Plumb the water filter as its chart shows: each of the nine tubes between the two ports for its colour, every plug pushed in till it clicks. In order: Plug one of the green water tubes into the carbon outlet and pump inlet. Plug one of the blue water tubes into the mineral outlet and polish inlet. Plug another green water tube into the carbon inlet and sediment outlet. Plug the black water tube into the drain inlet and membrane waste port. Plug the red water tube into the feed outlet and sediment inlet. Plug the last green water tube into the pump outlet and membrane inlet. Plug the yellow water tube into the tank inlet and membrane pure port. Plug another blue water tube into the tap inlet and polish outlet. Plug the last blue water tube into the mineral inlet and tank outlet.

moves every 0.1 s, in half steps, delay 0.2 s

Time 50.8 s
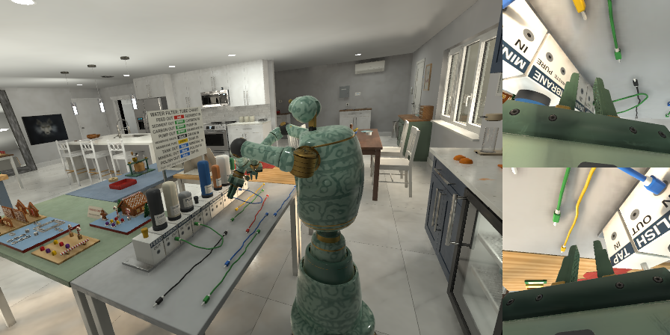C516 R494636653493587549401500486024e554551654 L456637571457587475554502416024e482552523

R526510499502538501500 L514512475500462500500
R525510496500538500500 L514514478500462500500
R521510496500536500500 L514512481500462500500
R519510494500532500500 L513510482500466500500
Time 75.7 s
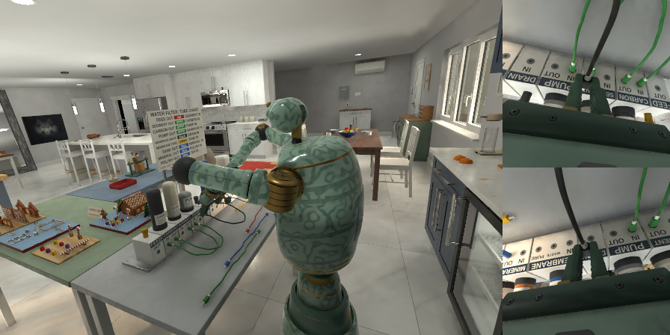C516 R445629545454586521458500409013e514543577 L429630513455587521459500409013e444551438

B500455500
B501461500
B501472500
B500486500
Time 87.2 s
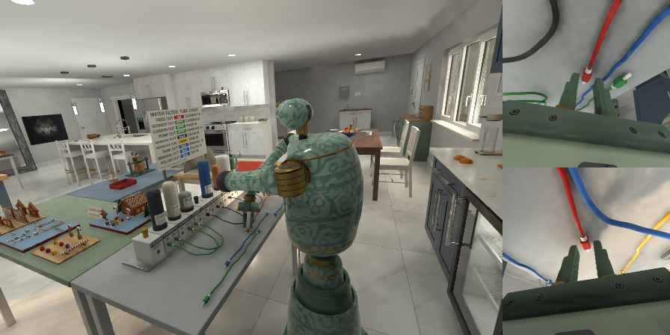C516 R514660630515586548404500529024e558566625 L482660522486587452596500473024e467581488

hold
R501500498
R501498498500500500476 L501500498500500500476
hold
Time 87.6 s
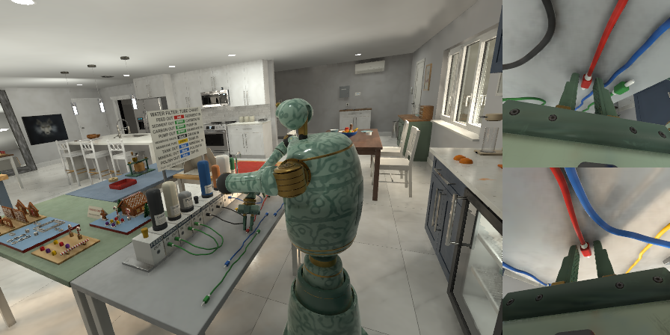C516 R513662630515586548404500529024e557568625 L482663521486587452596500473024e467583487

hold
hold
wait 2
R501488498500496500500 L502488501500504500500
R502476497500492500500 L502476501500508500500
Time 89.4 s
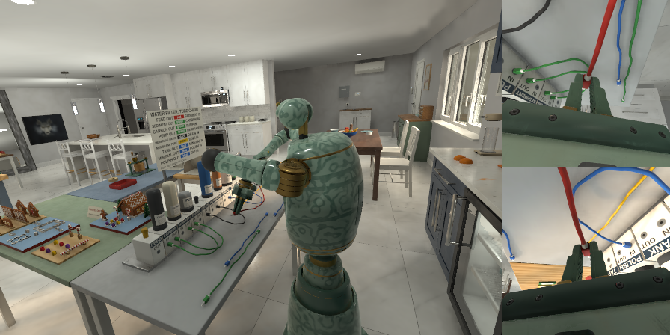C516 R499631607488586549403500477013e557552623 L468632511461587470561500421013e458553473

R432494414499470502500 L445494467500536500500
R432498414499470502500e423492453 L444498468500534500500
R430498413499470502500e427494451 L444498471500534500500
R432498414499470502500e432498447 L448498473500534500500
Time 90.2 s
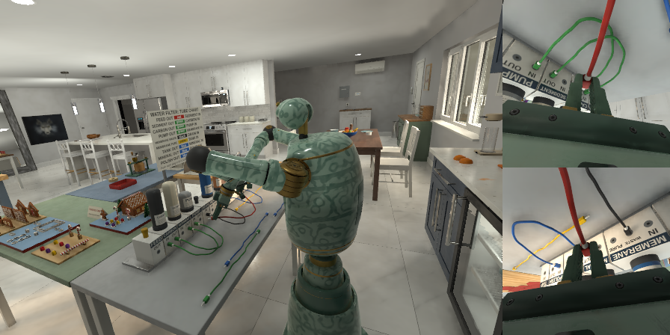C516 R469629569469586539423501436013e525549604 L444630498451587494512500401013e453544444

R433498413500472500500 L450500487500532500500
R433500413500472500500 L450500487500532500500
R431498411499472502500 L450498487502532501500
R435498414499474502500 L453498490502530501500
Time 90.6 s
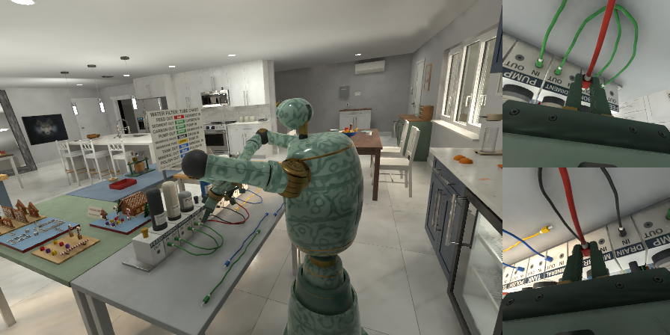C516 R455629550462587532438501422013e513551590 L432630494451587507487500401013e453545430

R440498423499476502500 L459498492500526500500
R451500436499480502500 L465498494500522500500
R464500455499486502500 L475498496500516500500e502512477
R476496472499492502500 L485498496500510500500e500516483
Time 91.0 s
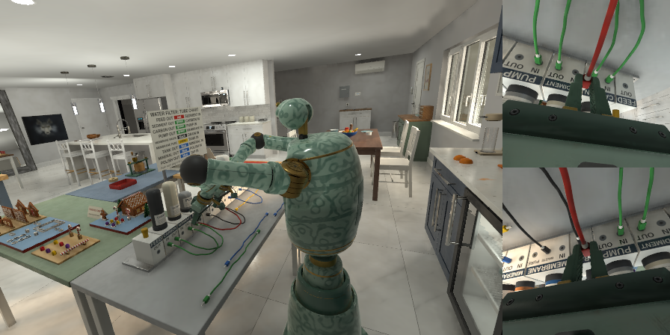C516 R441629532456587524453501412013e505555575 L422630492454587517466500406013e454547420

R488496489499496502500 L493498500e500510490
L498498499502502501500
L502498501
hold
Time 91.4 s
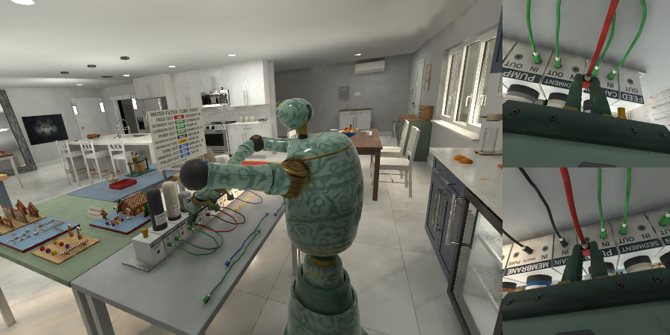C516 R437629527455587521458500409013e503557569 L419630492455587521459501409013e455549417

hold
hold
hold
L502498501
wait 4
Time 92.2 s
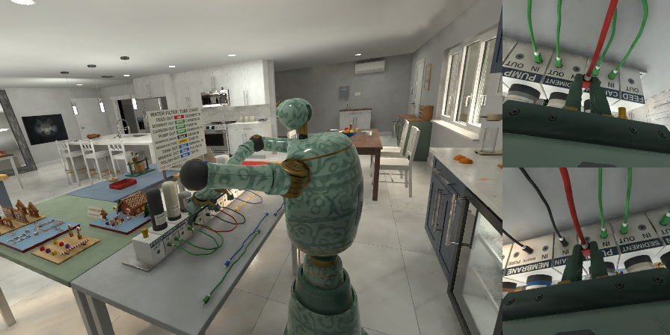C516 R437629527455587521458500409013e503557570 L419630492455587521459501409013e455550416

B500501500
B500508500
B499519500
L499500494500500500500 B499530500
B500539500
B500544500
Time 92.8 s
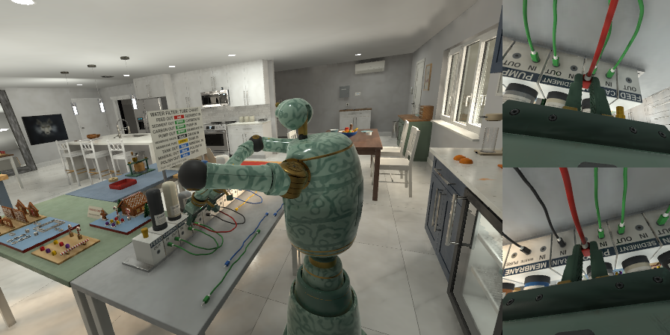C516 R435629524454587520458499409013e502557566 L417630489455587521459501409013e453550413

B500545500
B500543500
B500537500
B500528500
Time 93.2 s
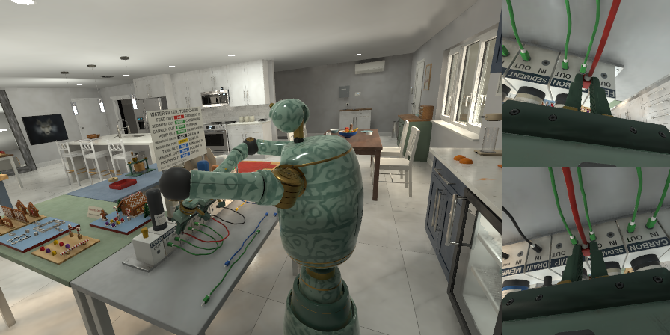C516 R428629507455587521458500409013e494557550 L410630472455587521459501409013e446550396

B500515501
hold
hold
hold
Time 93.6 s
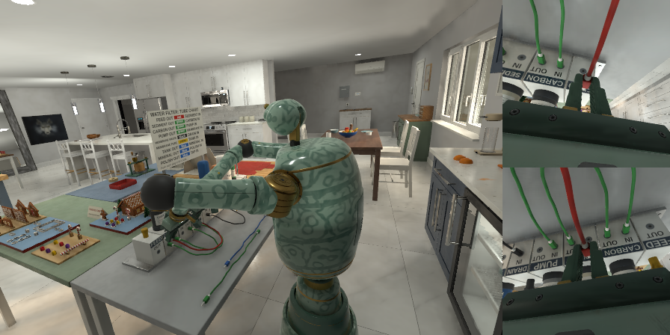C516 R422629495455587521458500409013e489557539 L404630460455587521459501409013e441550385

hold
hold
hold
hold
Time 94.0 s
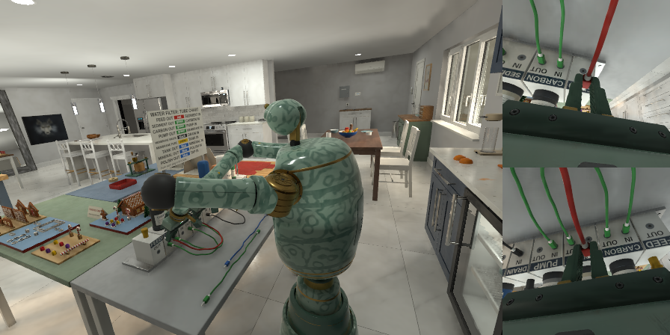C516 R423629495454587521458500409013e489557539 L405630461455587521459501409013e441550385

hold
hold
hold
hold
hold
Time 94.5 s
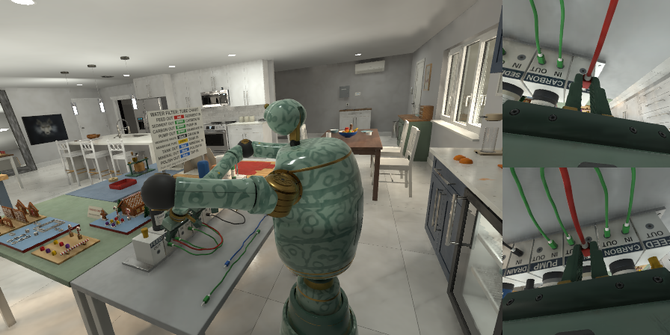C516 R423629496454587521458500409013e489557539 L405630461455587521459501409013e441550385

R495514504 L495514504
R487530508 L487532508
R475552514 L475552514
R470564517 L468564516
R467564518 L468564519
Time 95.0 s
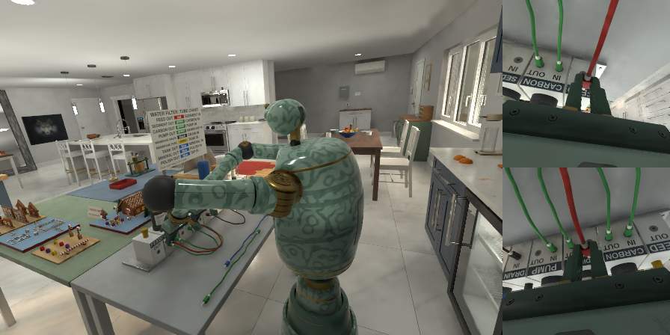C516 R421634497455587521458500409013e488559538 L403635462455587521459501409013e440552387

R469552514 L472554517500502500500
R479536512 L479536512
R487522508 L485520506
R492508504 L493508502
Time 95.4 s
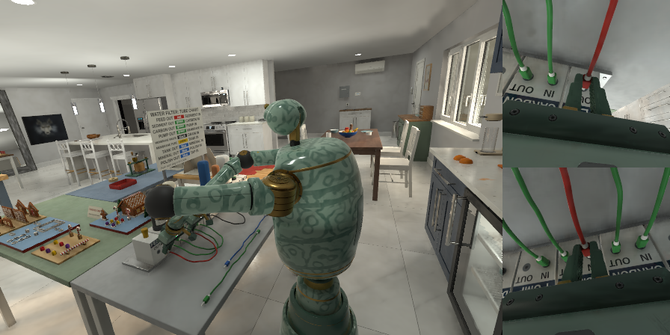C516 R414647500455587521458500409013e487570535 L396648466455587521459500409013e437560394

hold
hold
hold
hold
hold
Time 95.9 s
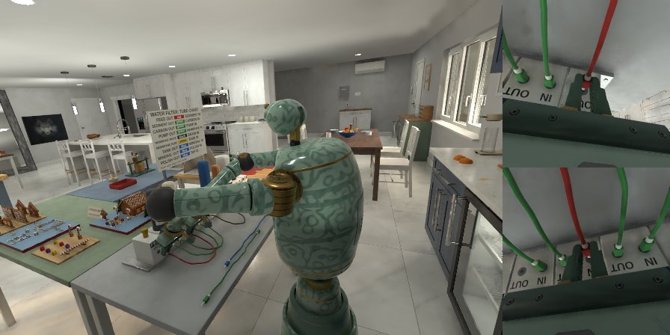C516 R412649501454587521458500409013e487573534 L394650466455587521459500409013e436562396

R500500500 L501498498
hold
R501498498
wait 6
R497500500 L497498500
R493500502 L493500502
R490500503 L490500503
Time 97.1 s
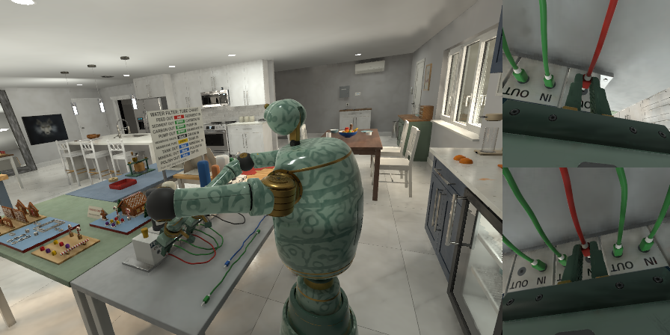C516 R412649501454587521458500409013e487573534 L394649466455587521459500409013e436562396

R489500504 L489498504
R492498504 L489498504499498502500
R492498504 L492498504
R489500504 L489496504
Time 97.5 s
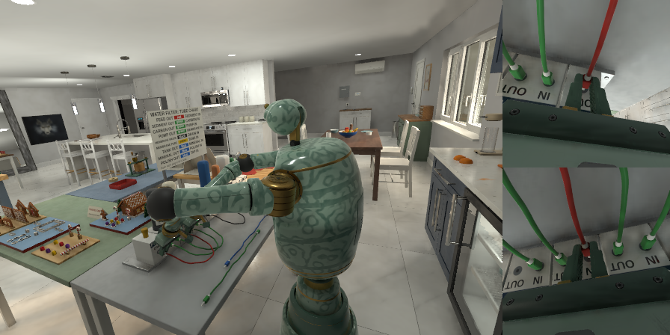C516 R410649502455587521458500409013e487574532 L392650467455587521459500409013e436563397

R488500506 L486498505
R488500506 L485498506
R486500505 L486498505
R485500506 L484498505
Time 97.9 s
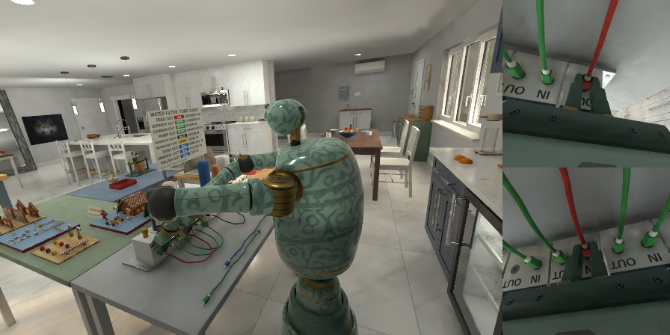C516 R408649503455587521458500409013e487575531 L390650468455587520459500409013e436563399

R481500508 L480498507
R478500509 L478498509
R478500509 L478498509
R476500509 L476498509
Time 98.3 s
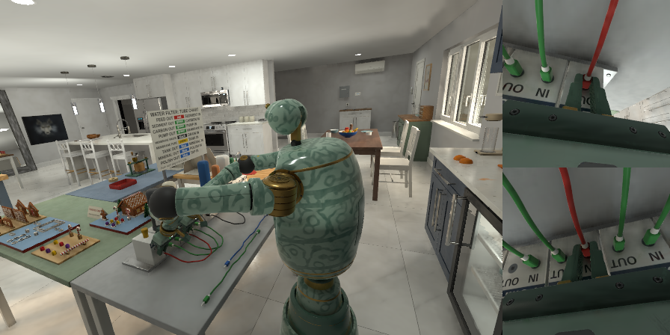C516 R407649503456587520458500409013e487575530 L389650468456587520459500409013e436563400

R494504501500500500500 L494504501500500500500
R494502501500500503500 L494500501502500501500
hold
hold
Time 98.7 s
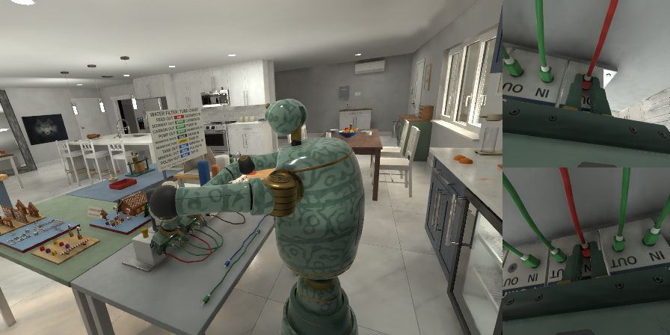C516 R407649503456588521457500410013e487576529 L389650468456588519459500409013e436563400

L493500502500500503500
hold
R493502502500498503514 L493500502502500501515
R493500502500498503511 L493498502502500504511
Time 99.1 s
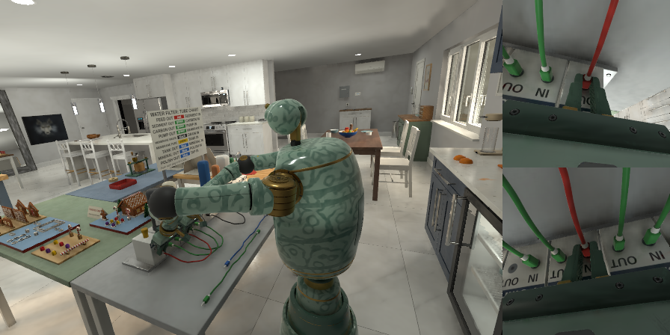C516 R407649503456587521457500410013e487575530 L389650468456588519459500409013e436563400

hold
R501498498 L502498497
R505496496 L505496496
R507492498502502501500 L505490496500498500500
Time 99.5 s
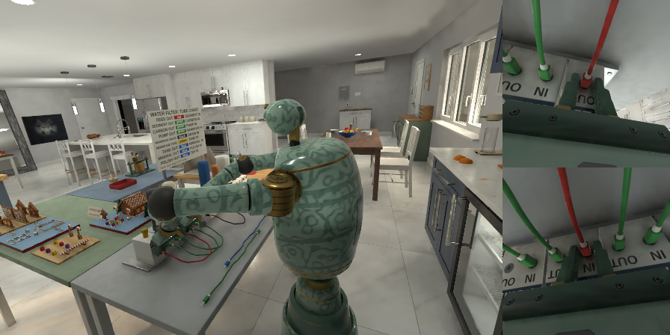C516 R406649504455587521458500409024e487576530 L388650469454587520459500409024e436563400

R510484500502506501500 L508482493500496500500
R525470504500512500500 L516470485500490500500
R544460505500518500500 L528460473500482500500
R560456510500524500500 L536456462500476500500
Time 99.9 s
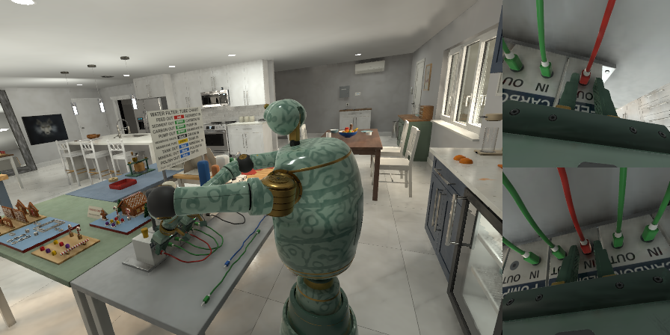C516 R408647503455586523455500411024e487574531 L389647467454587519461500408024e436562398

R571458515500528500500 L542460454500472500500
R573468519500532500500 L543468450500468500500
R574478521498534499500 L541480448500466500500
R573490519498536499500 L539490452501464498500
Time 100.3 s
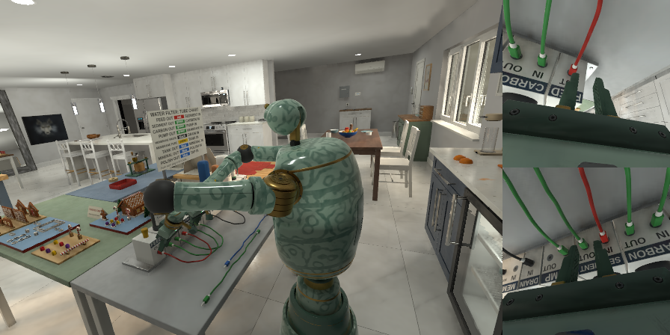C516 R421638506459586530440499420024e488563537 L397638459451586511479500402024e438556392

R571496518501536498500 L540496453501464498500
R570500517501536498500 L542500454500464500500
R571504515501538498500 L542502457498464499500
R570506513500538500500 L544506458498464499500
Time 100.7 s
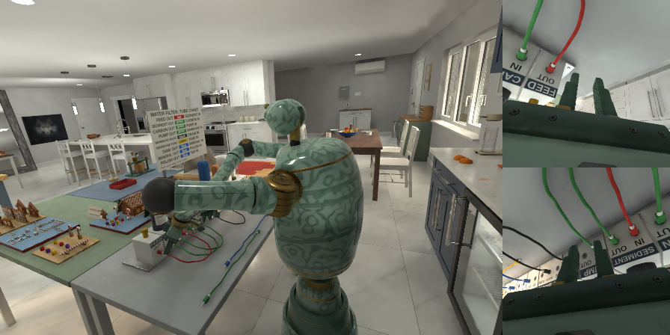C516 R435636510468586539421499438024e490557542 L406636448450586499505502400024e440553387

R570508510500536500500e503506512 L544508461500464500500
R568510509501536498500 L546510462500464500500
R568512506500536497500 L546512465498464499500
R568512506498536499500 L548512466498464499500
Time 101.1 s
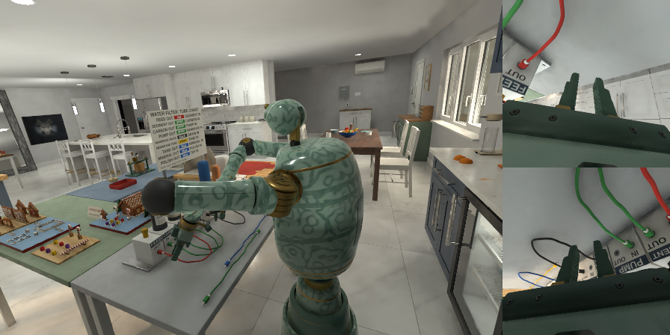C516 R450638513479586546408498462024e491556545 L416638439452587486532502405024e440553385

R566512505500536500500 L550514467500464500500
R566514502500536500500 L548514469500464500500
R565514496500536500500 L550516470500464500500
R562514497501536498500 L550516473500466500500
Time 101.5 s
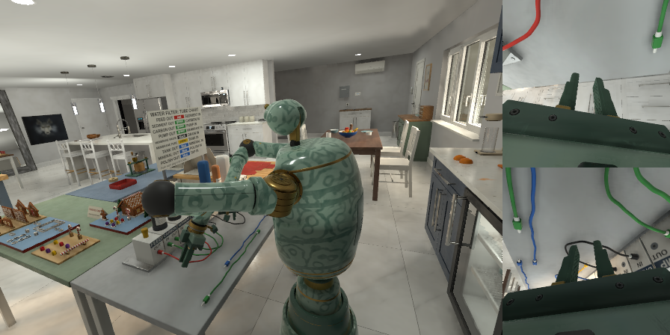C516 R464640514492586550401498488024e491558547 L426641432458587473556502417024e439554386

R562516497501536498500 L552516474500466500500
R562514494500536500500 L552514474500464500500
R560514493500536500500e506538515 L552514477500464500500
R554514491500532500500 L549514482500468500500
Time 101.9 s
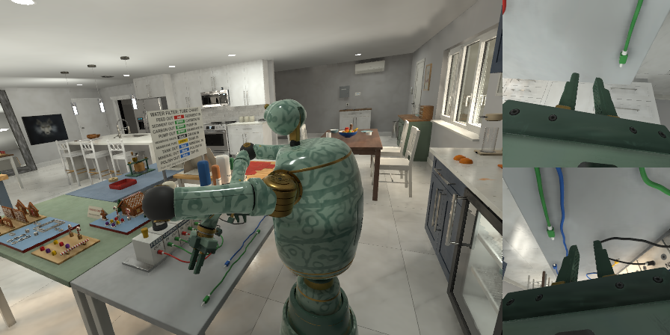C516 R478644513506586550401498515024e492563549 L438644426466587464576502435024e439558387

R548514493500528500500 L545514484501472498500
R535510494500520500500 L532510487501480498500
R524506495498514499500 L522506491498486499500
R514504498498508499500 L511502496498492499500
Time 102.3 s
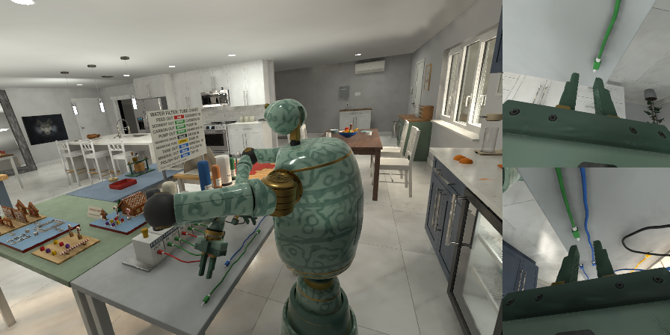C516 R488646512516586548406498535024e493570551 L447647422474587458588503452024e438563388

hold
L501500498
hold
hold
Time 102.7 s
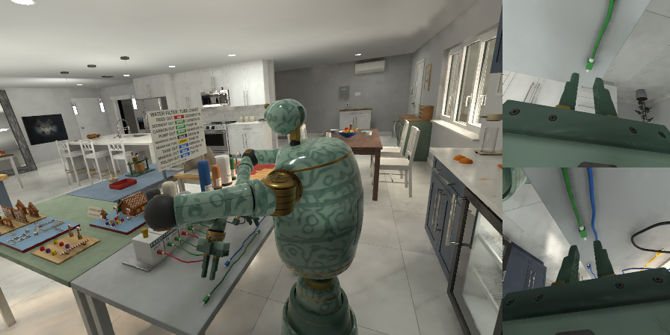C516 R491648511519587546409498541024e494573553 L450648421478587456591502458024e438565388

hold
hold
R502500501
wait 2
R507510508500502500500 L499514492
R514524515 L496530482500498500500
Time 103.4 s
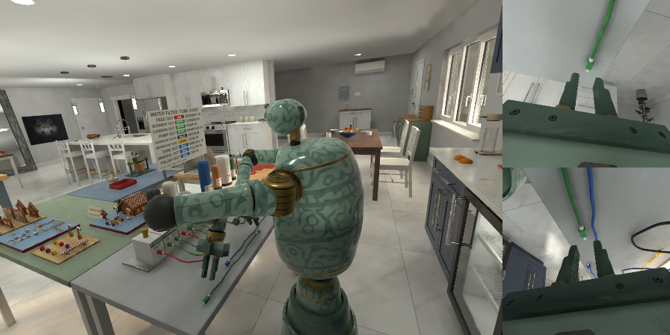C516 R491648512519587546409498541024e494573553 L450648421478587456591502458024e438565387

R517538520501504498500 L495542474
R517544520500504497500 L494548471498498499500
R512542517 L497546478
R507536508 L499536492
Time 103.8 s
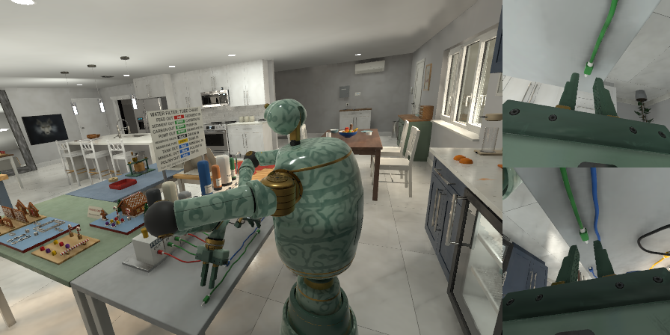C516 R494654515521586546410499543024e495576555 L449655416479587455591501459024e439568385

R505526504 L500524497
R503516502 L500516497
hold
R500502500
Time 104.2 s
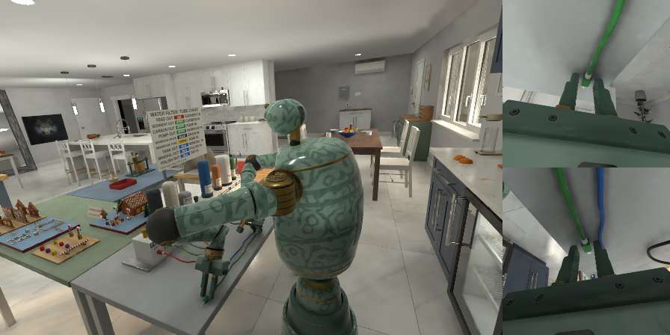C516 R495661517522586545410500544024e497581556 L448662414479586454591501459024e439573385

hold
R500500500500500500476 L500500500500500500476
L500500500
hold
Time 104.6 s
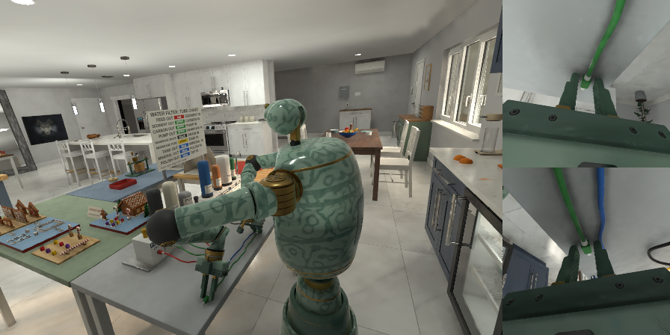C516 R495661517522586545410499544024e497581556 L448663414479587454591501459023e439573384

hold
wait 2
R500490500500496500500 L500488500503504500500
R498476499500490500500 L500474503503510500500
R494456501500484503500 L497456508502516501500
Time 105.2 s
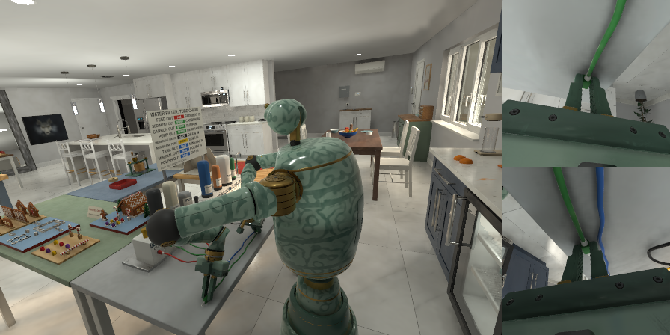C516 R495661517522586545410500544013e497581556 L448663414479586454591501459013e439573385

R489442504500478503500 L492442514502522501500
R478430513499472502500e502438511 L484428525502530501500
R468426519498468503500 L475424536502534501500
R466428529499466504500 L473428550503534502500
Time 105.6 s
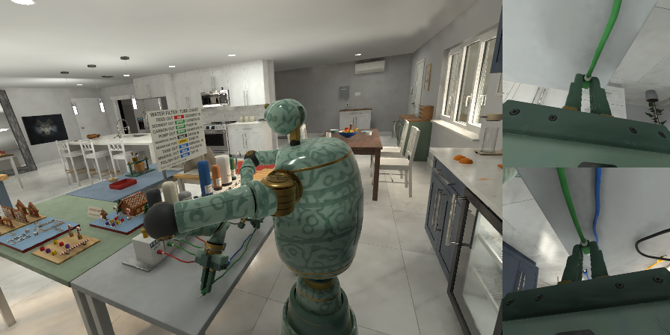C516 R494653517515587548406498533013e496573556 L447654416474587459586502449013e439567383

R465436536500464503500 L476434559503534502500
R470446540500464503500 L484444568503534502500
R477456540499466504500 L494454575504534501500
R480466540499466504500 L500464580504536501500
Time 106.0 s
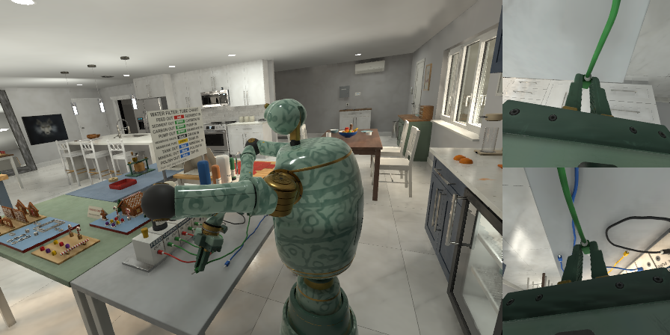C516 R486638523500587548400496508013e499558561 L441639426463588469570504429013e440554385

R482476541499464504500 L503476582504536501500
R478486539499464504500 L503484587504534501500
R475492536498466503500 L502490591504534501500
R470494537499466504500 L498496596506536502500
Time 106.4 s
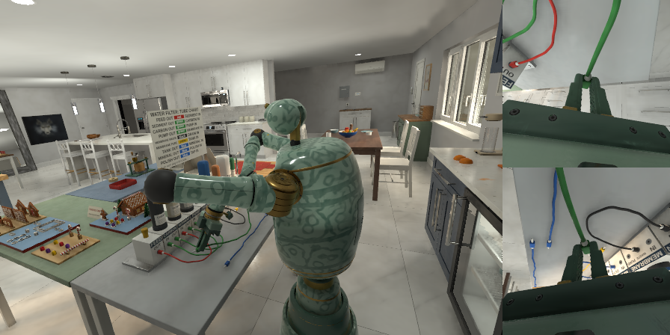C516 R481630532485588546402493481013e507548569 L440631443456588482548507413013e439549395

R465496536499466504500 L495498601506536502500
R461500536499466504500 L492500604504534501500e499512559
R454502535499466504500 L490502607504534501500e500516557
R454504535498466503500 L488504606506534502500e502516554
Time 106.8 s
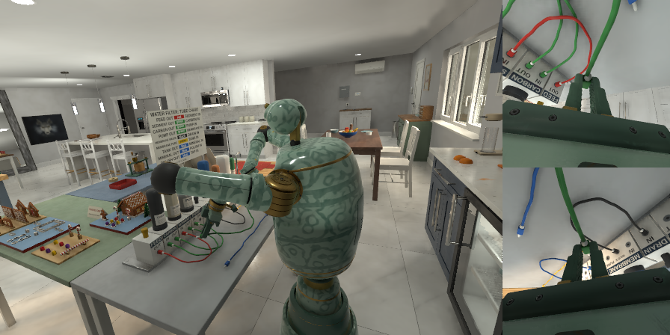C516 R475629540471588539411490456013e517546577 L439630464452588497524510403013e438548409

R453504532498468503500 L487504608506534502500e503520552
R453506530499468504500 L488506606504532501500
R451510528499468504500 L488508606504532501500
R452512527499470504500 L489512609506532502500
